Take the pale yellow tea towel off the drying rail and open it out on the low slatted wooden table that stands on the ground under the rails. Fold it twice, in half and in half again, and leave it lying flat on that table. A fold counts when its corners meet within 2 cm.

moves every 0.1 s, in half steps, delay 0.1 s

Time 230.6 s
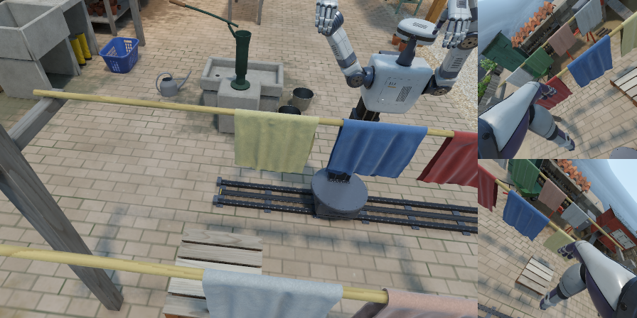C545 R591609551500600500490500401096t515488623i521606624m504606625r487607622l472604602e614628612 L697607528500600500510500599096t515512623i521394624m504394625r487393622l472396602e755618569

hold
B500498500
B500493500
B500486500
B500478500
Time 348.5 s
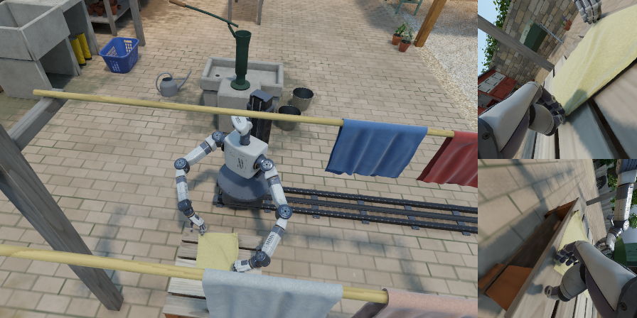C545 R447948509488590457599508490060t515509624i521584625m504585625r487585622l472587609e412890608 L513946438468591475595531490000t515464622i521454624m504456624r488453621l472451609e589891513

R486506502
R488506502
R488506502
R488506504
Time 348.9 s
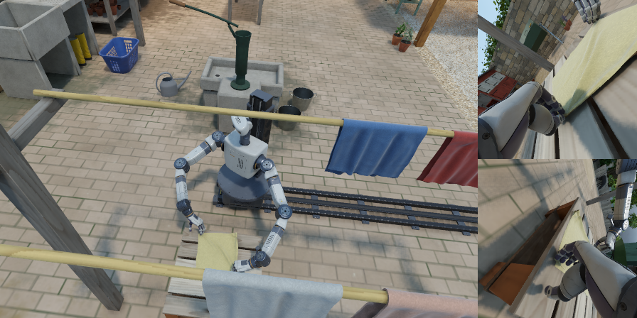C545 R445948510488590457599508490060t515509624i521584625m504585625r487585622l472587609e412890608 L513946438468591475595531490000t515464622i521454624m504456624r488453621l472451609e589891513

R486506504
R490506502
hold
hold
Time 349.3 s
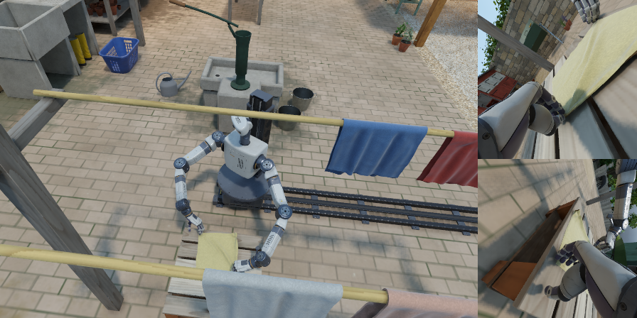C545 R443948510488590457599508489060t515509624i521584625m504585625r487585622l472587609e411890609 L513946438468591475595531490000t515464622i521454624m504456624r488453621l472451609e589891513

hold
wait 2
R504492502
R512480502
R528478499i501499500
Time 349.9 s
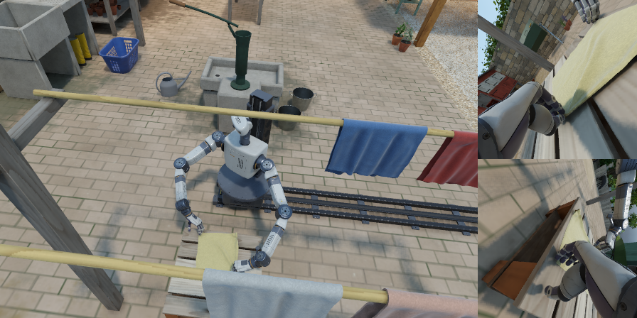C545 R443947510488590457599508489060t515509624i521583625m504585625r487585622l472587609e411890609 L513946438468591476595531490000t515464622i521454624m504456624r488453621l472451609e589891513

R538486497i500502500
R544498495i499502500
R542500495
R538504495
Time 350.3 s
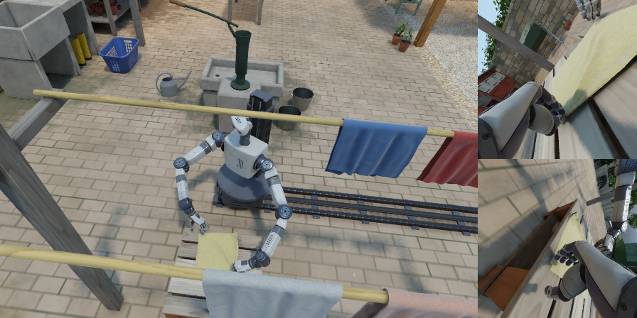C545 R449945510488590458599509489060t515509624i522583625m504585626r487585622l472587609e411888608 L513946438468591476595531490000t515464622i521454624m504456624r488453621l472451609e589891513

R532508497
R522514495
R514518496
R506514498
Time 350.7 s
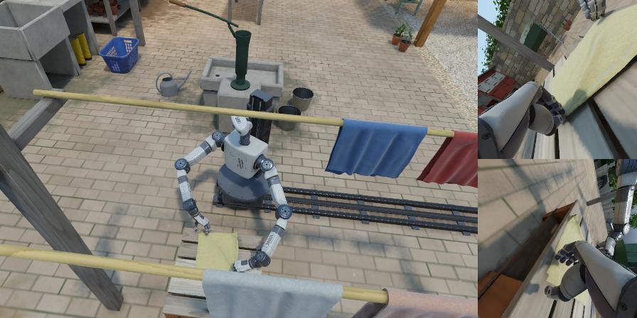C545 R455946509488590458599509490060t515509624i521584625m504585625r487585622l472587609e413889606 L513946438468591476595531490000t515464622i521454624m504456624r488453621l472451609e589891513

R502508500
Ri500501500e498492498
hold
hold
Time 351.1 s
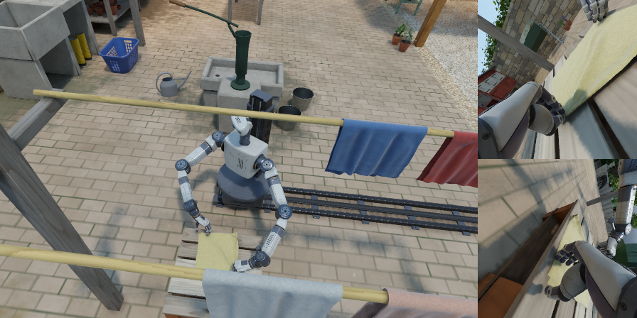C545 R456948509488590457599508490060t515509624i521583625m504585625r487585622l472587609e414890605 L513946438468591476595531490000t515464622i521454624m504456624r488453621l472451609e589891513

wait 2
R500504498i501502500
R498506498
hold
R500508498
hold
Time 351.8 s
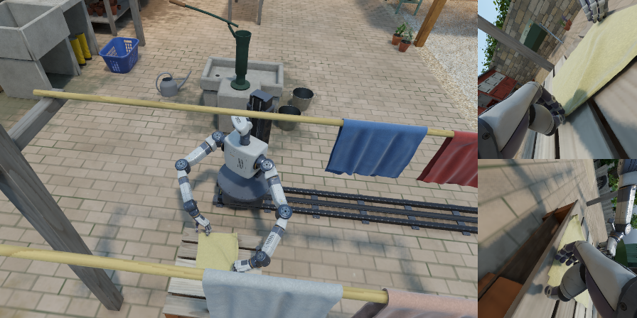C545 R456948509488590457599508490060t515509624i521584625m504585625r487585622l472587609e414889605 L513946438468591475595531490000t515464622i521454624m504456624r488453621l472451609e589891513

R498506498
R494506500
R492508500
R490508498
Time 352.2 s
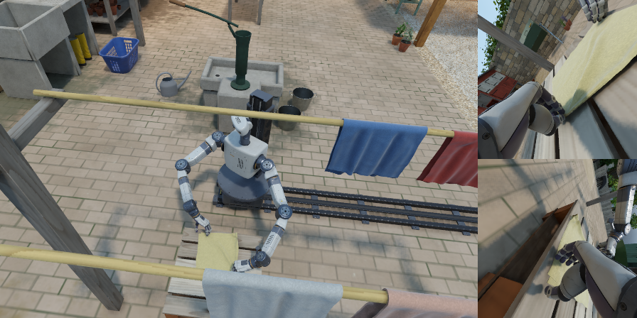C545 R456948509488590457599508490061t515509624i521585625m504585625r487585622l472587609e414890605 L513946438468591475595531490000t515464622i521454624m504456624r488453621l472451609e589891513

R488506498
R488506498i501499501
R488506500
R488508500i500496501
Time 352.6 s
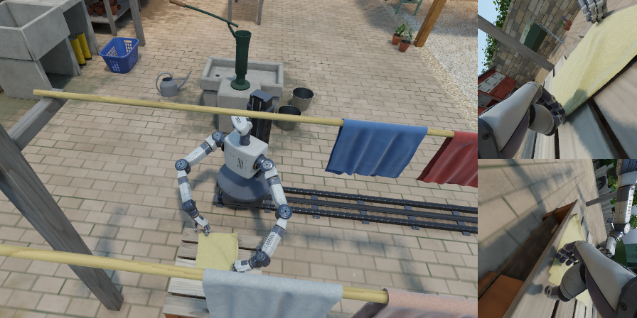C545 R454947508489590457599508490062t515509624i521589625m504585625r487585622l472587609e414890605 L513946438468591475595531490000t515464622i521454624m504456624r488453621l472451609e589891513

R486508500i500494501
R486508500i500492500
R486508500i501492500
R486508500i501492500
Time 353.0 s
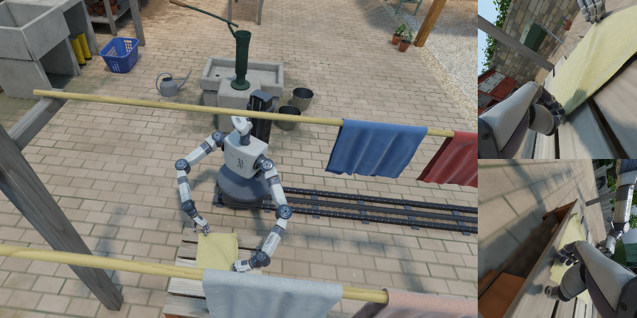C545 R453948508489590457599507490062t515509624i520587626m504585625r487585622l472587609e413890606 L513946438468591475595531490000t515464622i521454624m504456624r488453621l472451609e589891513

R486506500i501493500
R486508500
R488508500i502494500
R488508500
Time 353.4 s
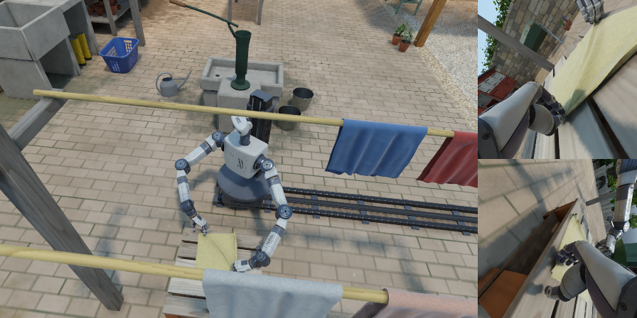C545 R451948508489590457599507490060t515509624i520584625m504585625r487585622l472587609e413890606 L513946438468591475595531490000t515464622i521454624m504456624r488453621l472451609e589891513

R486508500
R486508500
R488508500
hold
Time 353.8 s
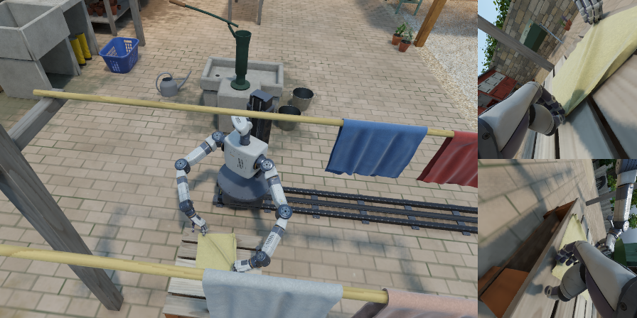C545 R449948508489590457599507490060t515509624i521584626m504585625r487585622l472587609e413890607 L513946438468591475595531490000t515464622i521454624m504456624r488453621l472451609e589891513

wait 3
Lt505469485i497520489m501508495l500499500
Lt503480492i499509495m500499498r499494501l499494501
Ri501496500 Lt501498500i500490501m500485502r499487501l499485501
Ri501496499 Lt500508502i501481501m500480502r500483501l500484500
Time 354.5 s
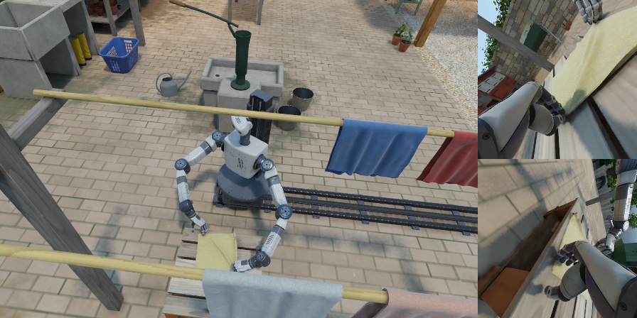C545 R449948508489590457599507490060t515509624i521584626m504585625r487585622l472587609e413890607 L513946438468591475595531490000t515464622i522453624m504455624r488451622l472449610e589891513

Lt500512503i498480501m500485501r501490499
Li498487500m500490500r500492499l501494499
Ri501498500 Lt500504500i499496500m500496500l501496499
Ri501498501
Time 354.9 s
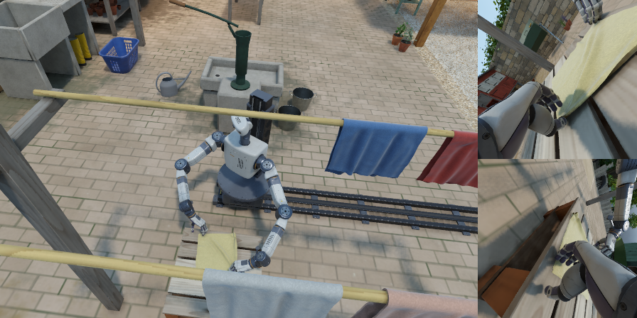C545 R449948508489590457599508489059t515509624i521583624m504585625r487585622l472587609e413890607 L513946438468591475595531490024t515473625i521433625m504435625r488436621l472433609e589891513

Li500501500r500499500
hold
Ri501499501
hold
Ri501500500
Ri501500500 Lt500503500i500497500m500496500r500497500l500497500
R498500500 L506486500t500515500i500485500m500485500r500485500l500486500
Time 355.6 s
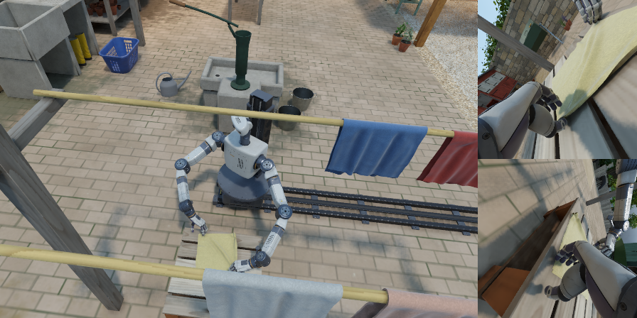C545 R449948508489590457599508490059t515509624i521583626m504585625r487585622l472587609e413890607 L513946438468591475595531490025t515473624i521433625m504433625r487433621l473431609e589891513

R500488502i501500500 L512466500502500498500t500517500i500483500m500483500r500484500l500483500e516472498
R500480496i501500500 L513444520504500492500i500488500m500488500r500488500l500488500
R498476486i500501500 L507436552508502484500
R495484476500500502500i499501500 L502450582509502478500
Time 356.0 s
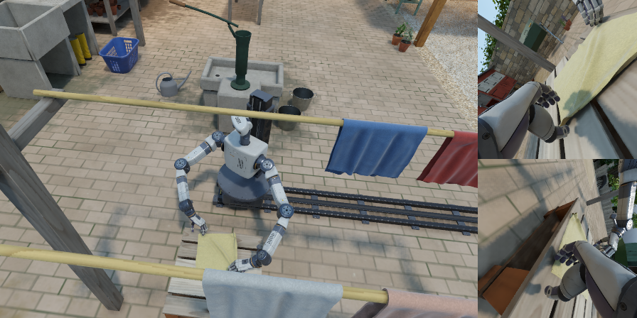C545 R449947509488590458599508490059t515509624i522583625m504585625r487585622l472587609e413889607 L515942438468592476595530490055t515488624i521418625m504418625r487418622l472415609e592887513

R495492472 L499470600511504476500
R495496470 L493488610511502476500
R495496468 L487494614511502478500
R493496468 L479498615511500480500
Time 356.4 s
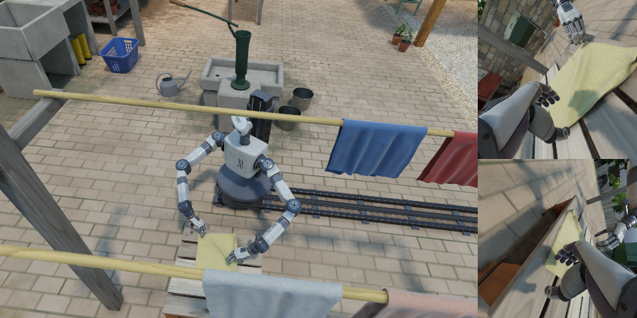C545 R448944504487590458599509490060t515509624i521584625m504585625r487585622l472587609e416888603 L515934456483597483598515490060t515491624i521416625m504416625r487416622l472413609e603878516

R493498468500500502500 L475500613511502480500
R495504474 L477500611511502480500e504482500
R497510478 L479500613511502480500e500482498
R498516486 L489510610511500480500e504484500
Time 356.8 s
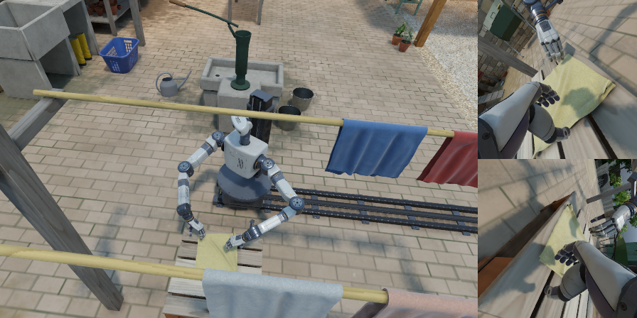C545 R447943498487590458599510490060t515509624i521584625m504585625r487585622l472587609e421887597 L512934478497599489599502490060t515491624i521416625m504416625r487415622l472413609e607875517

R500518492 L497526602509500482500
R498518496 L504540584510500488500
R500514498 L504546564508500492500
L505538538
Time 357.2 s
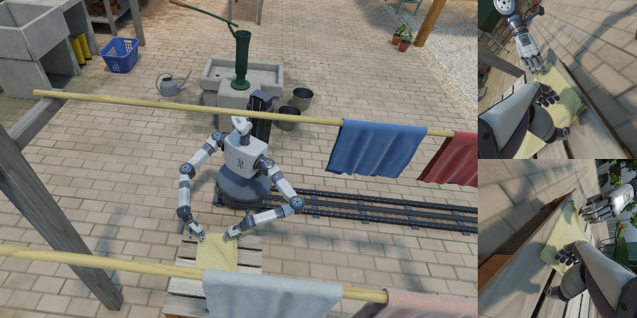C545 R446946496487590458599510490060t515509624i521584625m504585625r487585622l472587609e424889595 L511938497508600495599491490060t515491624i521416625m504416625r487415622l472413609e607873517

L501520518
R500504500i500501500
hold
hold
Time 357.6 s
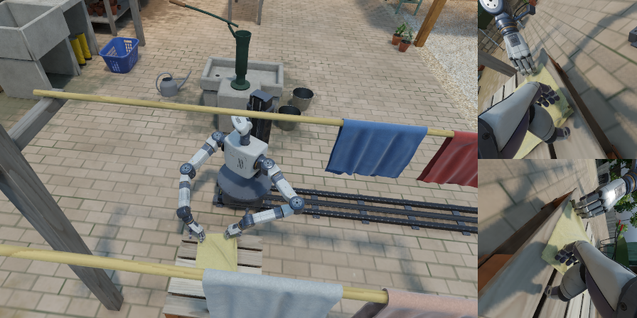C545 R446947496487590458599510490060t515509624i521583625m504585625r487585622l472587609e424889595 L511942503510599497599490490060t515491624i521416625m504416625r487415622l472413609e607874518

L500510502
L502520504
Ri500502500 L504526504
L508522502
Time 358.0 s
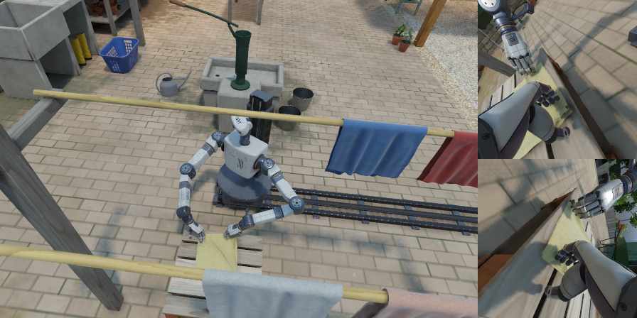C545 R446947496487590458599510490060t515509624i521584625m504585625r487585622l472587609e424890595 L511945503510599497599490490060t515491624i521416625m504416625r487415622l472413609e607875518

Ri501502500 L512516502
L516510500
L516504498
L516502498
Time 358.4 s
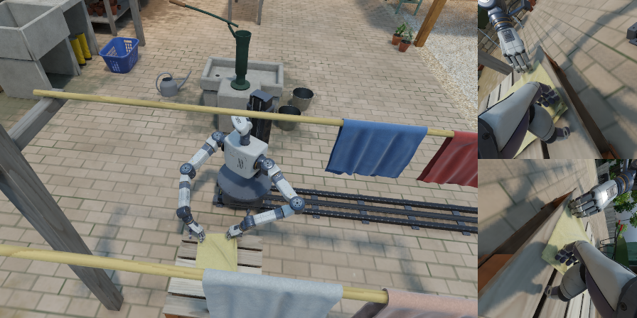C545 R446947496487590458599510490060t515509624i521584625m504585625r487585622l472587609e424890595 L513947503510599497599490489060t515491624i521416625m504416625r487415622l472413609e609876518

L516500500
L516500500
L516500498
Ri501502500 L514500498
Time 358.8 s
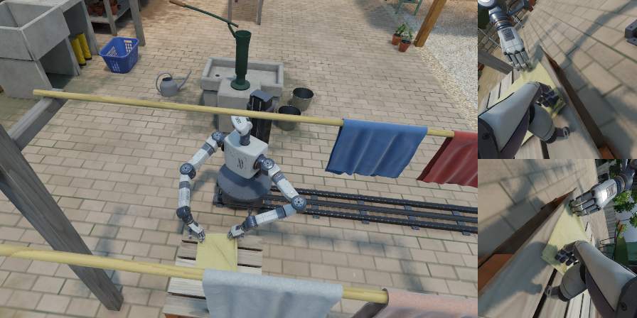C545 R446947496487590458599510490060t515509624i521584625m504585625r487585622l472587609e424890595 L516947503510599497599490489060t515491624i521416625m504416625r487415622l472413609e611875520

L516502498
L516502500
Ri500503500 L516500498
L516500498
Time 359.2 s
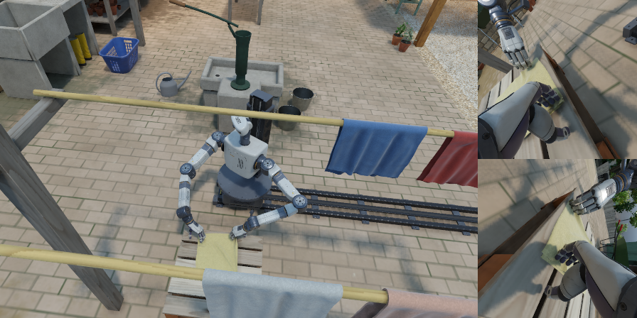C545 R446947496487590458599510489060t515509624i521584625m504585625r487585622l472587609e424890595 L520948503510599497599490490060t515491624i521416625m504416625r487415622l472413609e613875521

L516500498
L516502500
L516500498
Ri501502501 L514500498
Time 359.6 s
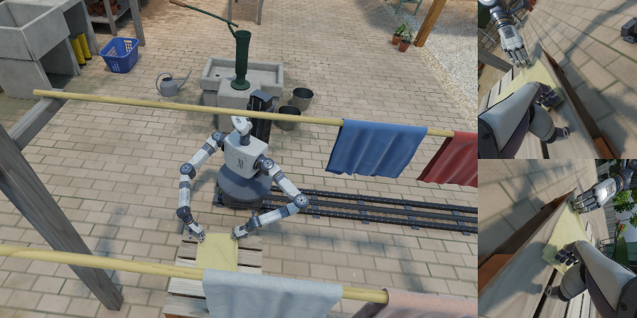C545 R446947496487590458599510490060t515509624i521584625m504585625r487585622l472587609e424890595 L523947502510599497599490490060t515491624i521415625m504416625r487415622l472413609e616874523

L510500498
hold
hold
hold
L500484500496500498500
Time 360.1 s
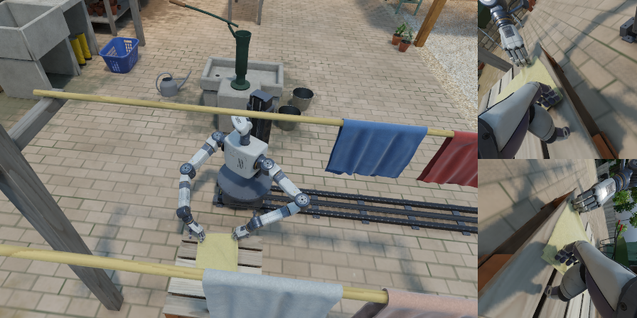C545 R446947496487590458599509490060t515509624i521584626m504585625r487585622l472587609e424890595 L524947502510599497599490489060t515491624i521415625m504416625r487415622l472413609e617874524

L496472498492500500500
Ri501503499 L482472491484500500500
L467486481480502503500
L455494475476504503500
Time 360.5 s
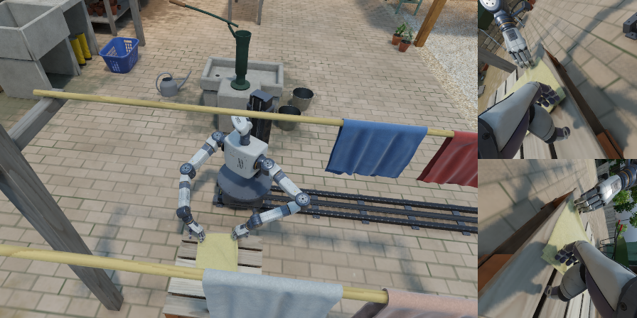C545 R446947496487590458599510490060t515509624i521584625m504585625r487585622l472587609e424890595 L523943501510599491599489490060t515491624i521415625m504416625r487415622l472413609e617873524

L457498475478502503500
L470500483484502502500
hold
L498500498498500500500
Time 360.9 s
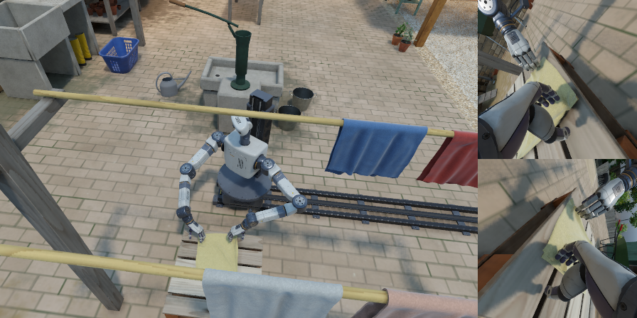C545 R446947496487590458599510489060t515509624i521585625m504585625r487585622l472587609e424890595 L516943496508597478599489490060t515491624i521415625m504416625r487415622l472413609e613874521

hold
Ri500501501
hold
L500506500
L502516500
L502524500500502500500
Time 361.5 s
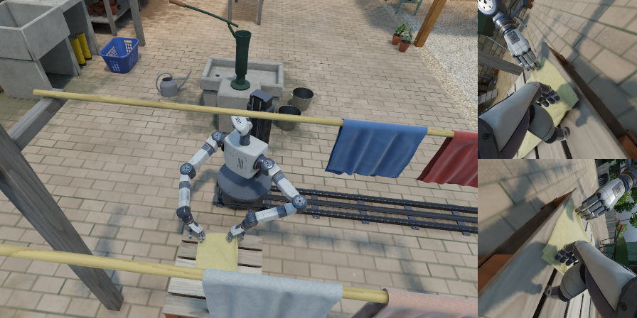C545 R446947496487590458599510490060t515509624i521584626m504585625r487585622l472587609e424890595 L516943496508597478599489490060t515491624i521415625m504416625r487415622l472413609e612874521

L502524500
L500518498
Ri501502499 L500512498
Le498494498
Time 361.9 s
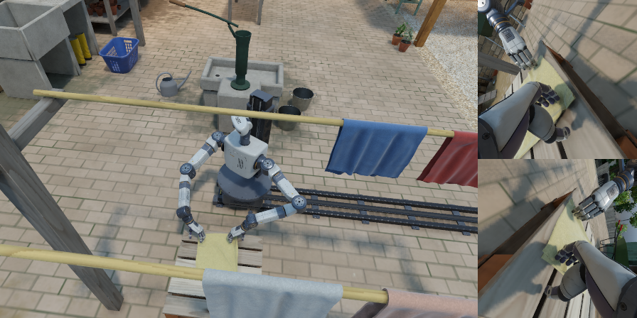C545 R446947496487590458599509490060t515509624i521584626m504585625r487585622l472587609e424890595 L516947496508597478599489489060t515491624i521415625m504416625r487415622l472413609e612875521

L500504502
L500502500
hold
L500502500
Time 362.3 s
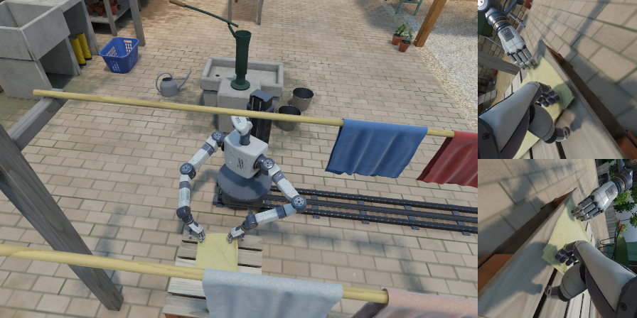C545 R446947496487590458599510489060t515509624i521585625m504585625r487585622l472587609e424889595 L516948496508597478599489489060t515491624i521415625m504416625r487415622l472413609e612875520

R500502500i501501501
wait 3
R500504500 L500504500
L500506500
R500506504 L500506502
R502506508i500501500 L500506504i501500500
R502506514 L502506508
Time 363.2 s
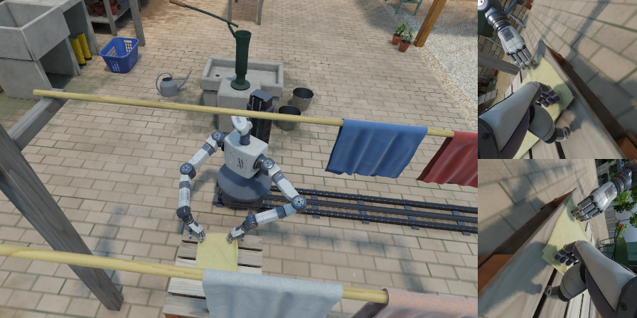C545 R446947496487590458599510490060t515509624i521584626m504585625r487585622l472587609e424889595 L516948496508597478599490489060t515491624i521416625m504416625r487415622l472413609e612875520

R501504518 L502506510
R501504524 L502506512
R501504526 L502506514i501499500
R501504526e475496523 L502506516
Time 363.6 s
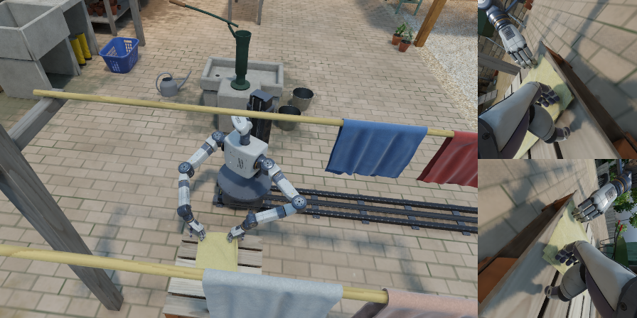C545 R447947499487590457599509489060t515509624i520585626m504585625r487585622l472587609e421890598 L516948498508597478599490489060t515491624i520417625m504416625r487415622l472413609e612875521

R501504526i502501500 L502504516
R501504526 L504504514i502498501
R501504528i502500500 L504504514
R501504528 L502506514
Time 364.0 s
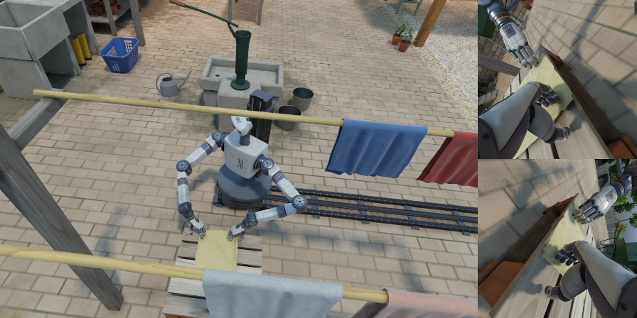C545 R447947504487589457599510489061t515509624i521585625m504585625r487585622l472587609e417890602 L516948501508597478599490489060t515491624i521416625m504416625r487415622l472413609e613875521

R501504528 L502506514
R503504524 L502506514i501499500
R501504522i501499500 L502506514502500498500
R501504518 L502506512
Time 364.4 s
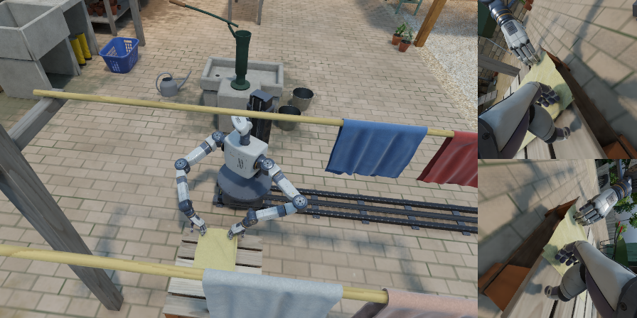C545 R447947508487589457599509489060t515509624i521585625m504585625r487585622l472587609e413890607 L516948503507597478599490490061t515491624i521416626m504416625r487415622l472413609e614875522

R498504514 L502506508
R500504510 L502506506
R500504508 L502506504
hold
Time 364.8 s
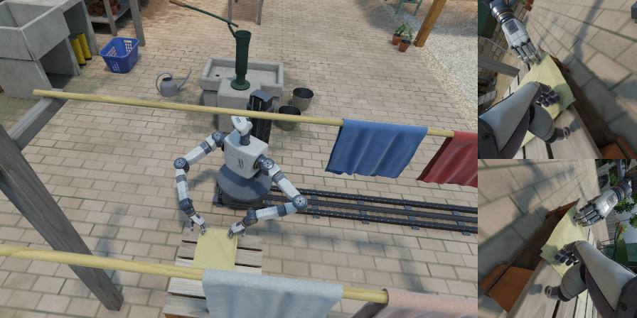C545 R448947511487590457599509489060t515509624i521584625m504585625r487585622l472587609e411890609 L516948505507597478599490490061t515491624i521415626m504416625r487415622l472413609e614875522

L502506502
hold
Li501500500
hold
Ri500501500
Rt500502500i500498500m500498500r500498500l500498500 Lt500497501i501502500m500502500r500502500l500502500
R498504504t500506500i500497500r500493500l500494500 L502506504t500493500i500502500r500505500l500506500
R500504508t501517498i500491499m500495499 L502506508t500498500i500501500r500501500l500503500
